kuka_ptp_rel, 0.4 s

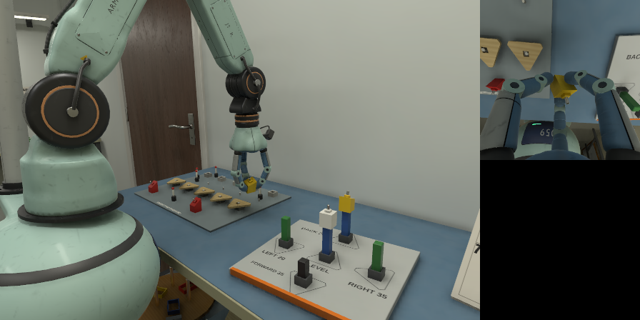R joints 6 21 127 1 27 108, 382 -41 102, 1 0 -100, -43 -90 -1, 23, tips 0 -20 148, 17 6 146, -18 10 147. Torso joints 322. Base. Camera -153 -591 348, 66 72 -23, 73 -68 -4

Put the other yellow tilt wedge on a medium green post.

PTP_REL {A1 13.68, A2 -2.74, A3 1.99, A4 2.39, A5 1.17, A6 17.43}
GRIP(8.2)
